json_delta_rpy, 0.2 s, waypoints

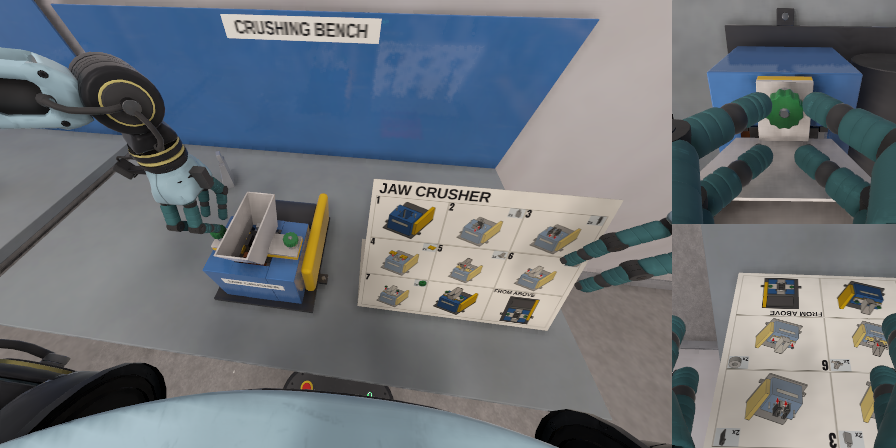R 284 -369 271, 0 0 -100, 0 100 0, 112, tips 19 -66 131, 19 66 131, -19 66 131, -19 -66 131. L 364 265 213, 0 0 -100, 100 -4 0, 17, tips 19 18 129, 19 -15 128, -19 -15 128, -19 15 128. Camera 126 6 542, 60 5 -79, 9 -100 0

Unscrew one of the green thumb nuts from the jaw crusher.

{"right": {"position": {"x": -0.1, "y": -0.1, "z": 0.0}, "rotation": {"roll": -0.1, "pitch": 0.0, "yaw": 0.0}, "thumb": {"thumb_x": 0.0, "thumb_y": 0.1, "thumb_z": 0.0}, "index": {"index_x": 0.0, "index_y": -0.1, "index_z": 0.0}, "middle": {"middle_x": 0.0, "middle_y": -0.1, "middle_z": 0.0}, "ring": {"ring_x": 0.0, "ring_y": 0.1, "ring_z": 0.0}}, "left": {"position": {"x": 0.0, "y": 0.5, "z": -10.8}, "rotation": {"roll": 0.1, "pitch": -0.4, "yaw": 0.0}, "grip": 0.24, "thumb": {"thumb_x": 0.0, "thumb_y": 4.9, "thumb_z": 1.8}, "index": {"index_x": 0.0, "index_y": -8.2, "index_z": 3.0}, "middle": {"middle_x": 0.0, "middle_y": -8.2, "middle_z": 3.0}, "ring": {"ring_x": 0.0, "ring_y": 8.2, "ring_z": 3.0}}}
